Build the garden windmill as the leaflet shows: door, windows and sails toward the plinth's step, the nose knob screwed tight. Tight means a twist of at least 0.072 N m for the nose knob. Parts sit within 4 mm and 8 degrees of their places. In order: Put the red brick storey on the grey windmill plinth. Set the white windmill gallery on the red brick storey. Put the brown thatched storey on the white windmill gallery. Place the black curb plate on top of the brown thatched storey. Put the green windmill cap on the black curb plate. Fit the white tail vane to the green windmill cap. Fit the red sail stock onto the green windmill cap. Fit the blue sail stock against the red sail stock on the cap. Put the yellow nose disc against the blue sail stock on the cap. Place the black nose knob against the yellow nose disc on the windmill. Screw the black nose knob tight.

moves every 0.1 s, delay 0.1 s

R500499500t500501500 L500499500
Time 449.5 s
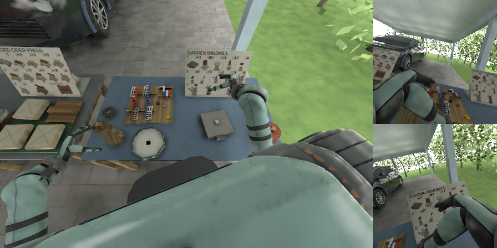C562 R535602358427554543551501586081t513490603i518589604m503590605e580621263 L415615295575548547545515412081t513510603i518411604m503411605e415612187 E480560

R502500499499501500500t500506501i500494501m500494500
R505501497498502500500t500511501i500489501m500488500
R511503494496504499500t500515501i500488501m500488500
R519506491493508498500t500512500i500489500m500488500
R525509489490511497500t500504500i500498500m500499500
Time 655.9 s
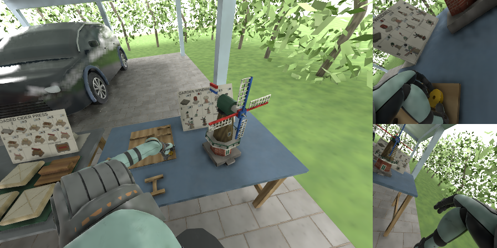C540 R626608196491592539541468585075t513496605i518583605m504583605e565584119 L461666374500600498453499412017t514481590i514441591m505463560e405600301 E548536

L500494500t500499500i500503500
L500491500m500500498
L499487500i500503499
L499486500
L499488500
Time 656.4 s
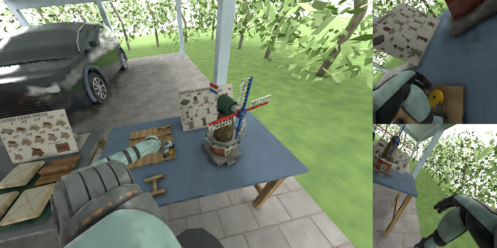C540 R626608196491592539541468585075t513496605i518583605m504583605e565584119 L461662374500600498453499412017t514481591i514441592m505463557e404598302 E548536

L500491500
hold
hold
L503497496501500500500
L509495491502500501500
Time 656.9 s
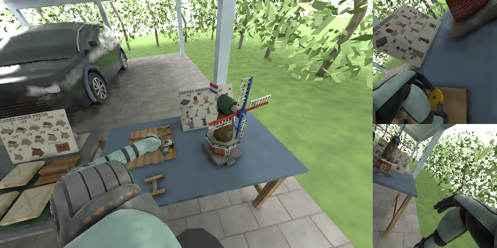C540 R626608196491592539541468585075t513496605i518583605m504583605e565584119 L461658374500600498453499412017t514481591i514441591m505463556e403596302 E548536

L518492485504500502500
L526489478506500502500
L532486473507501503500
L537484469508501504500
L538484468509501504500
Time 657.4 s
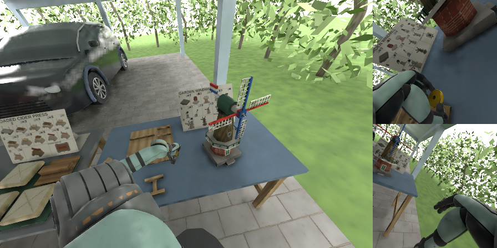C540 R626608196491592539541468585075t513496605i518583605m504583605e565584119 L475653363496600509452506413017t514481591i514441591m505463556e406604295 E548536

L538485469509501504500
L538486470509501504500t500498499i501504499
L538485470509501504500
L537482473510501504500t500497499i501505498m500500499
L536479477511501505500m500500498
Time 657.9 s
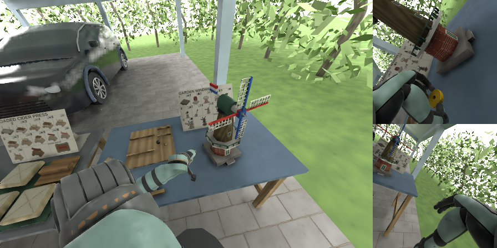C540 R626608196491592539541468585075t513496605i518583605m504583605e564584119 L496645347488596527450517415017t514481591i514441591m505463556e421619286 E548536

L533474483513501506500
L530470489514501507500
L530468493515501507500e537510509
L531467495516501507500i500504499e537507514
L530467495516501508500i500505499e538505514
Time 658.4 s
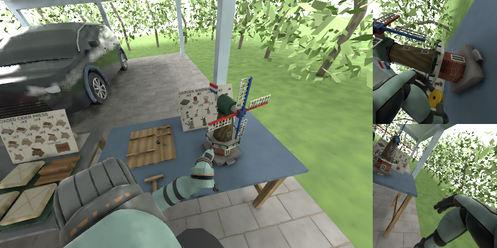C540 R626608196491592539541468585075t513496605i518583605m504583605e564584119 L514629340477583552445533423016t514481591i514442591m505463555e442628285 E548536

L529467495516501508500t499498499i500503499e537502514
L529466496516501508500m500500501e537499516
L529466496516501508500m500500502e537497517
L529467495516501508500e536495517
L529468494516501507500e535493517
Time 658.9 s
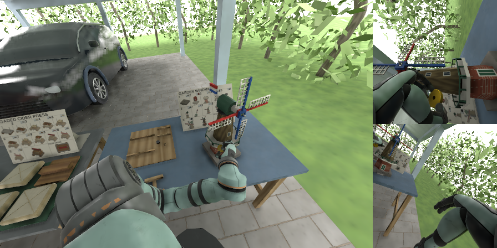C540 R626608196491592539541468585075t513496605i518583605m504583605e564584119 L531610338467558574438545436016t513481591i514441591m505463556e463629293 E548536

L528467494516501507500e533490518
L527467495515501508500e531487519
L527468497515501508500
L528468498516501508500
L526468499516501508500
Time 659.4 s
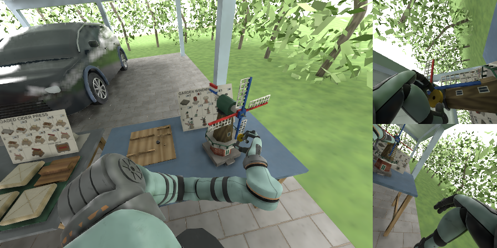C540 R626608197491592539541468585075t513496605i518583605m504583605e564584119 L547592336461528588429552452016t513481591i514441591m505463556e481623303 E548536

L523470502515501508500
L514476510513501507500i501505499
L505484518511501505500
L497492523508500504500m500500499
L493498523505500502500t500499500i500504499m500500499e487492521
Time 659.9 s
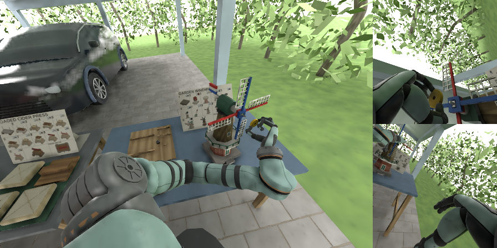C540 R625608197491592539541468585075t513496605i518583605m504583605e564584119 L556579342459499591422552466016t513481591i514441592m505463556e490614315 E548536

L493500517502501501500m500500501
L495499510m500500501
L497499504500500500500
L498499501
hold
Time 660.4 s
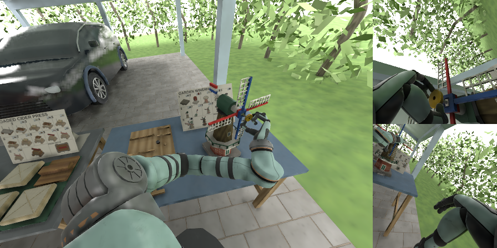C540 R626608196491592539541468585075t513496605i518583605m504583605e564584119 L554579348459496591421552467017t513481591i514442592m505463557e485611321 E548536

hold
hold
hold
L498499500
L497499500
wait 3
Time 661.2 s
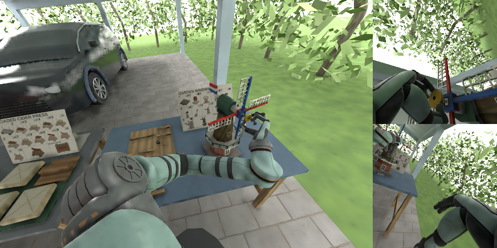C540 R626608196491592539541468585075t513496605i518583605m504583605e564584119 L553579348460496591421552467017t513481591i514442592m505463557e485611321 E548536

L498499501
L498499502499501499500
L497500503
hold
L498499501499500500500
hold
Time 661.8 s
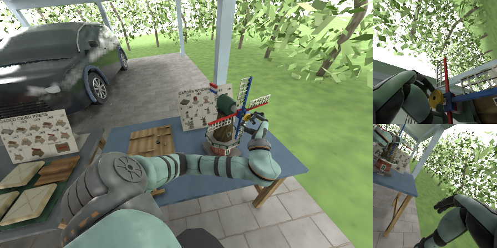C540 R626608196491592539541468585075t513496605i518583605m504583605e564584119 L553579349460497592421552468017t513481591i514442592m505463557e484611322 E548536

hold
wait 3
L498500501
hold
L498499502
L498499503499500499500
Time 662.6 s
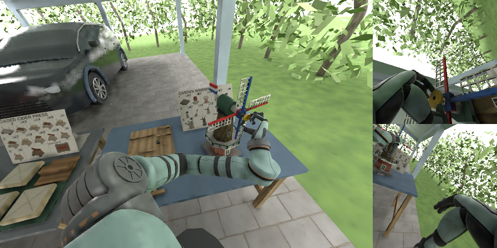C540 R626608196491592539541468585075t513496605i518583605m504583605e564584119 L553580350460498592421552467017t513481591i514442592m505463557e483611322 E548536

L497499504
L496499505
L496498505
L496498505
L496499506
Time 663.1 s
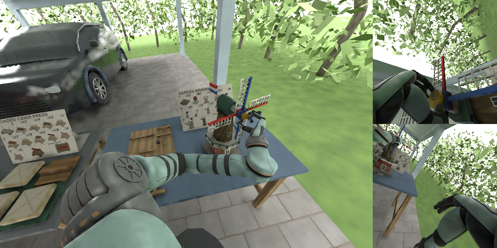C540 R626608196491592539541468585075t513496605i518583605m504583605e564584119 L552580352460499592422552467017t513481591i514442592m505463557e482611322 E548536

L497499505
L497499503
L498498502
hold
hold
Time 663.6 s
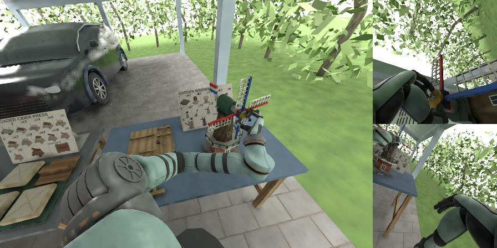C540 R626608196491592539541468585075t513496605i518583605m504583605e564584119 L551580354460499592421552467017t513481591i514442592m505463557e481611323 E548536

L498499500i501503499
Lt500499500i500501500
Lt500501500i500499500
hold
Lt500502500i500498500
Lt500503500i500498500
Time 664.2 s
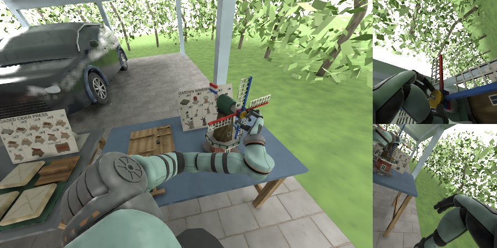C540 R626608196491592539541468585075t513496605i518583605m504583605e564584119 L551580354460499592422552467018t513482591i514440592m505463557e481611323 E548536

Lt499505500i499495500
Lt498507500i499492500m500500503
Lm500500504
Lm500500504
Lt501501499i500498499m500500503
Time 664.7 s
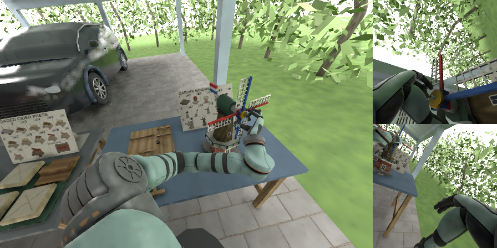C540 R626608196491592539541468585075t513496605i518583605m504583605e564584119 L551580354460499592422552467030t511490591i513432592m505463560e481611323 E548536

hold
hold
L500499496
L502499491
L503501485
L502504479
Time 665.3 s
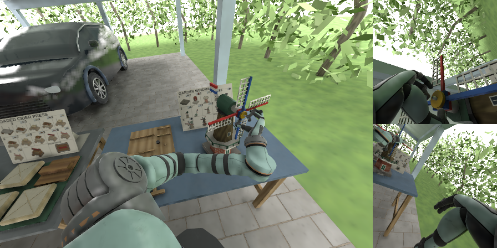C540 R626608196491592539541468585075t513496605i518583605m504583605e564584119 L552580352460499592422552467030t513490591i513431591m505463562e482611322 E548536

L495510475499500499500
L485517474e490513485
L475524475498500498500e479516485
L467528477497500497500e470518483
L464531479498500497500
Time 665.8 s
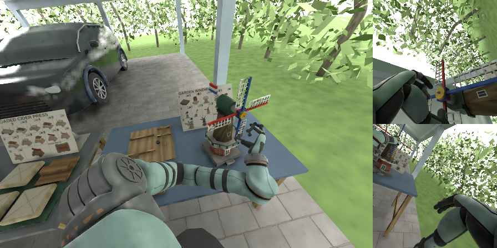C540 R625608196491592539541468585075t513496605i518583605m504583605e564584119 L547588339461501592422553466030t513490591i513431591m505463562e478618314 E548536

L464532480498499497500
L464530486496499496500
L465527494495499495500
L466523508494498494500e464502492
L468518523492498493500e465497500
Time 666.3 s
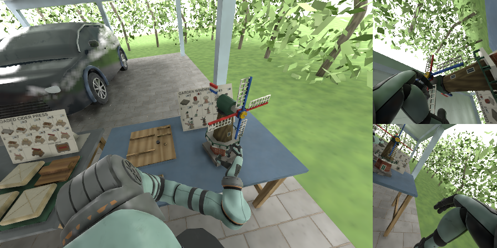C540 R626608196491592539541468585075t513496605i518583605m504583605e564584119 L528605330462510592426556463030t513490591i513431591m505463562e458625304 E548536

L470515534491499491500e465493503
L471513539490499490500e467491505
L470512542490498490500e469489506
L470511543490498490500e470487506
L471509543490498490500e472485507
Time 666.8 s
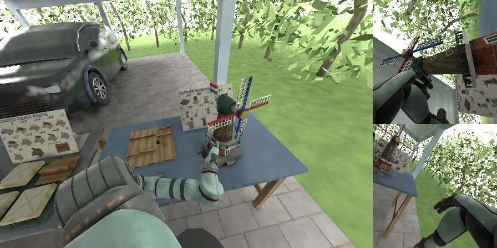C540 R626608196491592539541468585075t513496605i518583605m504583605e564584119 L513614345463530588435560452030t513490591i513431591m505463562e439621306 E548536

L471509544489498490500e475484508
L472509545489497491500e478484509
L474509545490497491500e481483510
L474510544489497490500e483482510
L472510543489497490500e484482510
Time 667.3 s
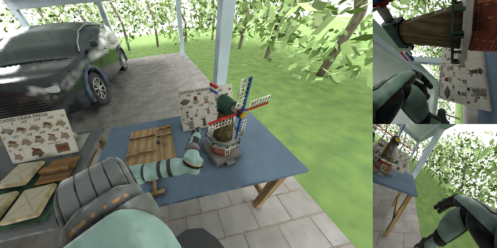C540 R626608196491592539541468585075t513496605i518583605m504583605e564584119 L496622372467554577451559437030t513490591i513431591m505463562e425612310 E548536

L472511543489497491500e486482511
L473511542489497491500e489482512
L471511536489496491500e489483509
L468511529488495491500e488483506
L466511520487495490500e485483502
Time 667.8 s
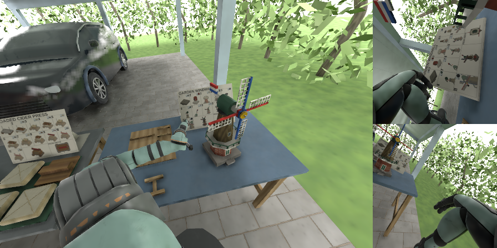C540 R626608196491592539541468585075t513496605i518583605m504583605e564584119 L483629392473573563464553423030t513490591i513431591m505463562e418602316 E548536

L464512511486495490500e482484498
L463512505486494491500e482483496
L463512502486494491500e482481496
L463513500486494491500e483481496
L463513500485493491500e485480498
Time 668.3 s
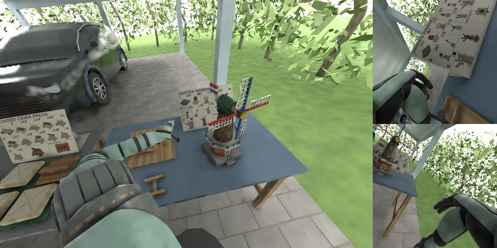C540 R626608196491592539541468585075t513496605i518583605m504583605e565584119 L464637400483590540481536409030t513490591i513431591m505463562e408592315 E548536

L463512501485493492500
L462512501485493493500
L465511501486494494500
L471509502488495494500
L479506501491496496500
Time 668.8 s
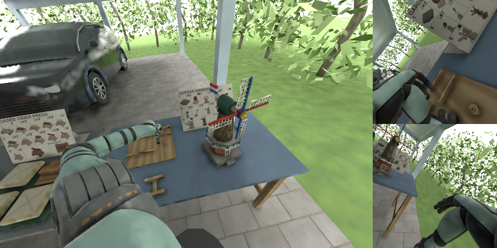C540 R626608196491592539541468585075t513496605i518583605m504583605e565584119 L444645399495599511497511401030t513490591i513431591m505463562e402581315 E548536

L487503500495497498500
L494501500498498499500
hold
hold
hold
hold
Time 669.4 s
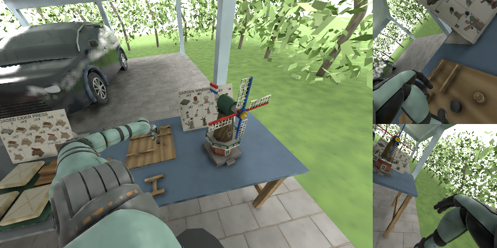C540 R626608196491592539541468585075t513496605i518583605m504583605e565584119 L436648399500600499503499400030t513490591i513431591m505463562e402578316 E548536

hold
L501498499
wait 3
Lt501501502i500499503
Lt502505508i499493510
Lt500512513i499486513
Lt498517511i500484510
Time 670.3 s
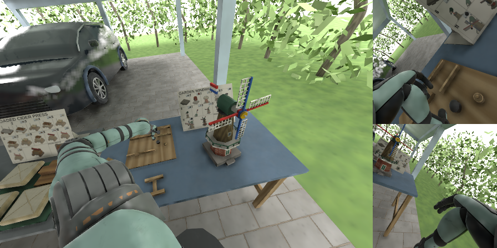C540 R626608196491592539541468585075t513496605i518583605m504583605e565584119 L436648399500600499503499400031t513490591i513430593m505463562e402578316 E548536

Lt499515505i501488503
hold
Lt500504499
hold
hold
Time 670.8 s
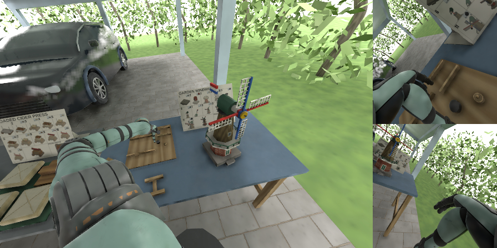C540 R626608196491592539541468585075t513496605i518583605m504583605e565584119 L437648399500600499503499400060t513509603i513411604m505463562e402578316 E548536

Lt500501500
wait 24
L500501499t500497501i500509502
L500504499t500491502i500514502
L500508499t500488501i500517501
L501512499t500488500i500512500
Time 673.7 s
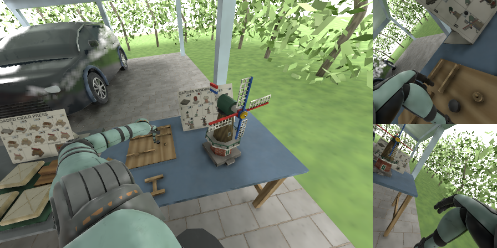C540 R626608196491592539541468585075t513496605i518583605m504583605e565584119 L437648399500600499503499400058t513510604i513415605m505463562e402579316 E548536

L501516498499500500500t500490500i500504500
L501519498t500491500i500503500
L500517499t500497500i500506500
L500513499i500502500
L500508499
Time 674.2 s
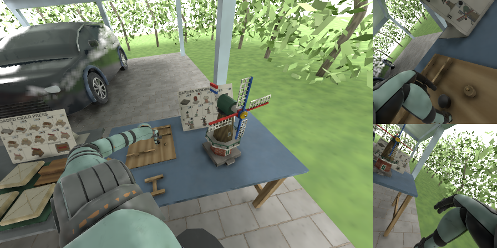C540 R626608196491592539541468585075t513496605i518583605m504583605e565584119 L437657398500600498503498400034t513493605i513430605m505463562e405585316 E548536

L499505499t500496500i500503500
L500501500t500499500i500499500
Lt500498500i500502500
Lt500499500i500498500
Lt500498500i500503500
Lt500495500i500505500
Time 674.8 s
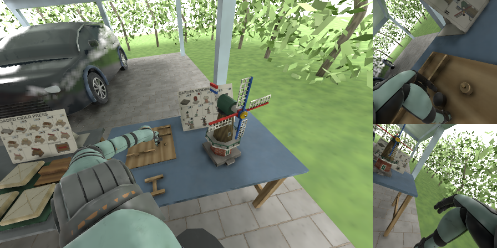C540 R626608196491592539541468585075t513496605i518583605m504583605e565584119 L437661398500600498503498400031t513491605i513433605m505463562e406587316 E548536

Lt500495500
Lt500495500i500505500
Lt500495500i500505500
Lt500496500i500505500
Lt500496500i500505500
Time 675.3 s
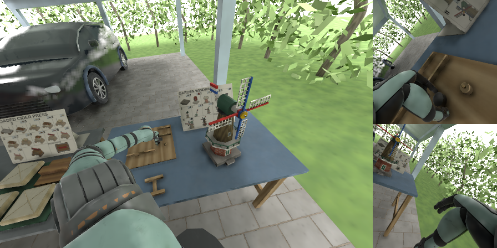C540 R626608196491592539541468585075t513496605i518583605m504583605e565584119 L437661398500600498503498400021t513485605i513440606m505463562e406587316 E548536

Lt500495500i500506500
Lt500495500i500506500
Lt500495500i500506500
Lt500498499i500503499
Lt500494499i501507498m500500499
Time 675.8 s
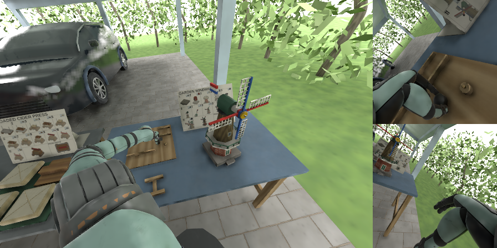C540 R626608196491592539541468585075t513496605i518583605m504583605e565584119 L437661398500600498503498400014t513480605i513445606m505463562e406587316 E548536

Lt501489497i502511496m500500497
Lt501487497i502511496
Lt501487497i502512497m500500497
L500496500m500500497
L501494500t500491498i500508498
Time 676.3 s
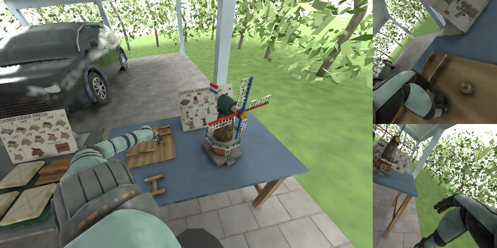C540 R626608196491592539541468585075t513496605i518583605m504583605e565584119 L437661398500600498503498400012t513479604i514447605m505463559e406587316 E548536

L501491499t500495499i500505498m500500497
L500488499
L499487499
L500487499
L500489500
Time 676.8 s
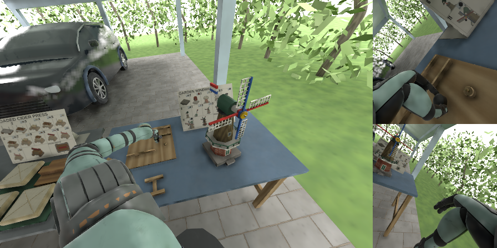C540 R626608196491592539541468585075t513496605i518583605m504583605e565584119 L437657398500600498503498400013t513480604i513446605m505463555e405584316 E548536

L500493500
L500496499
hold
hold
L503497497501501500500
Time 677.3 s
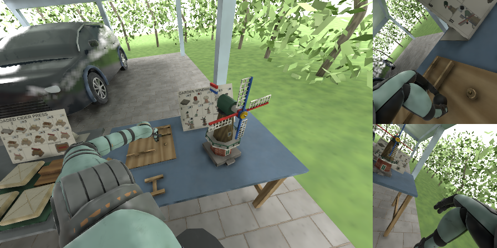C540 R626608196491592539541468585075t513496605i518583605m504583605e565584119 L437654398500600498503498400013t513480604i513446605m505463555e404582316 E548536

L506494493503502501500
L511491487507504503500
L517488481509506505500
L522485476511508507500t501493499i501507499
L525484473513509507500t501491498i501508498
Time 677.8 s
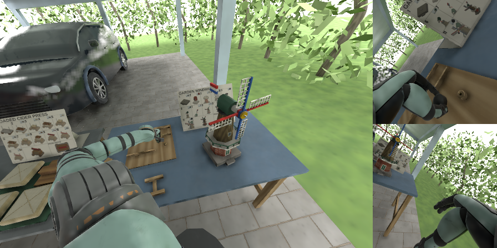C540 R626608196491592539541468585075t513496605i518583605m504583605e565584119 L444650392495599510495510401013t513480604i513446605m505463555e401584311 E548536

L526483473514509508500t501490498i501509498m500500499
L526483473514509509500t500489498i501511497m500499498e498514481
L526483473513509509500t501489497i502512496e500512485
L526483473513508510500t501488497e502514486
L526483473513508510500m500500499e505515488
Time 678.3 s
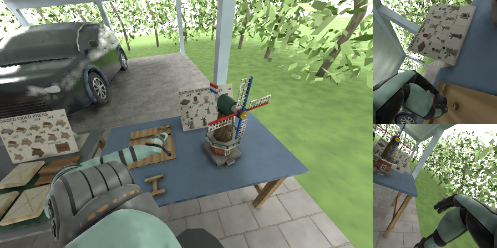C540 R626608196491592539541468585075t513496605i518583605m504583605e565584119 L457641378482591537475532409012t513479604i513447605m505462553e399592300 E548536

L527483474512508510500e506514491
L527484474512508511500e508515494
L528485474512507511500e510516496
L531486477511507511500e516519501
L535487479511506511500e521522504
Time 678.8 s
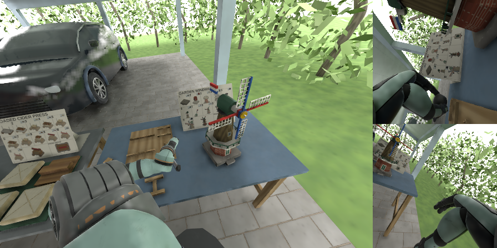C540 R626608196491592539541468585075t513496605i518583605m504583605e565584119 L472632364472575560455545423012t513479604i513447605m505462553e403600296 E548536

L541489480510505510500e529526507
L545489481509505510500
L547489481509505510500
L547489481509505510500
L547490482508504510500e545521510
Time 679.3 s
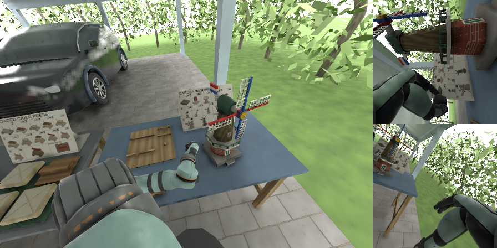C540 R626608196491592539541468585075t513496605i518583605m504583605e564584119 L496625354465555575439547437012t513479604i513447605m505462553e421615299 E548536

L547491483508504510500t501490498i501509498e547517510
L547491482508504511500t501491498i501508498e547514507
L546490481508503511500t501490498i501509498e548511505
L546490481508503511500t500489497i501511496e549508504
L546490482508503511500t501488497i502512496e549504503
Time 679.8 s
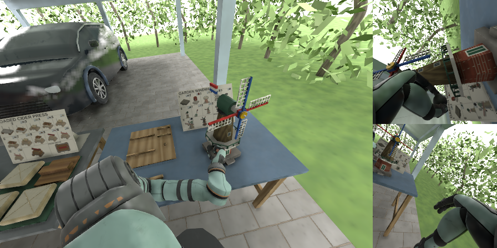C540 R626608196491592539541468585075t513496605i518583605m504583605e564584119 L520620345460536584427542447012t513479604i513447606m505462553e447624303 E548536

L545488484508502510500i502512496e548500502
L542485486508502509500e545497502
L535477490506502508500e539494504
L528468496505501507500e535491508
L520460503504501506500t500490498i501510497
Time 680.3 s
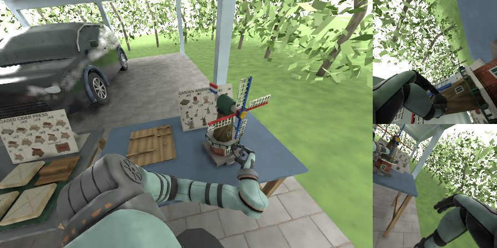C540 R626608196491592539541468585075t513496605i518583605m504583605e564584119 L546610337458514590417534456012t513479604i513447605m505462553e473624305 E548536

L514454508502501504500t500494499i500506499
L511452510502501503500m500500501
L510454511503501503500t500493498i501507498
L507461511502500502500t500492498i501509497e518483516
L504471510502500502500t501490498i502510497
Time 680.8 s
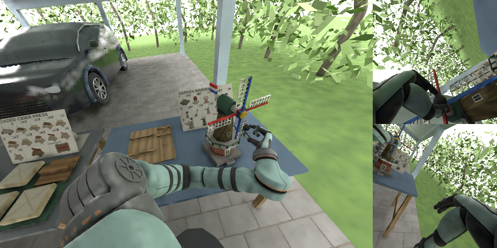C540 R626608196491592539541468585075t513496605i518583605m504583605e564584119 L554586341458506591414529458012t513479604i513447606m506462553e487617312 E548536

L501482508t500491499i501508498
L499491505t500494499i501505499
L498495502m500500501
Lt500495499
L498499500m500500502
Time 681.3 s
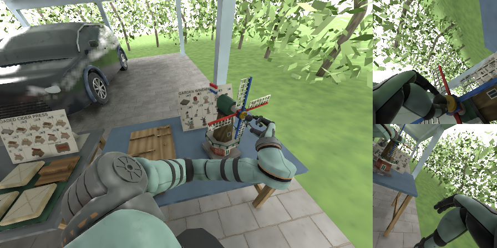C540 R626608196491592539541468585075t513496605i518583605m504583605e564584119 L555579344458504591414528459013t513479605i513446606m506462554e491612316 E548536

hold
hold
hold
L498499501
L497499501
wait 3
